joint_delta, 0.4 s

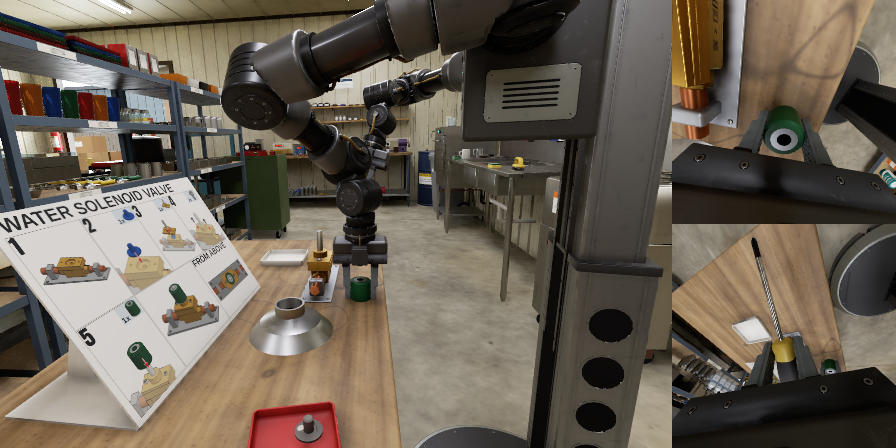R joints 88 56 -102 139 -60 -23 -107, 406 -242 195, 26 30 -92, -96 0 -28, 27. L joints 79 0 -128 113 -57 -25 123, 323 71 14, 1 0 -100, -97 -24 -1, 44. Torso joints 803. Camera 138 759 336, 31 -92 -23, -95 -32 -3

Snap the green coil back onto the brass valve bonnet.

R500500500500500500500473 L505500504507495503507490
